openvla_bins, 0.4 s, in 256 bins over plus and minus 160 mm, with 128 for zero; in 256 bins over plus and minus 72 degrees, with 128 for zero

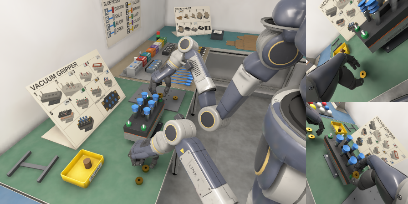R 32 -33 859, -1 82 57, -98 10 -16, 17, tips 15 29 124, 24 60 125, 6 62 125, -10 43 56, -22 42 51. L -28 215 679, -1 82 57, 92 23 -32, 37, tips 15 -21 125, 24 -73 126, 6 -73 126, -10 -40 66, -22 -39 59. Base. Camera 1411, 0 -82 -57

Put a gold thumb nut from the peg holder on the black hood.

128 131 130 128 128 128 7 128 128 128 128 128 128 128 128 128 128 128 128 128 128 128 128 128 128 128 128 128 99 128 128 128 128 128 128 128 128 128 128 128 128 128 128 128 128 128 128
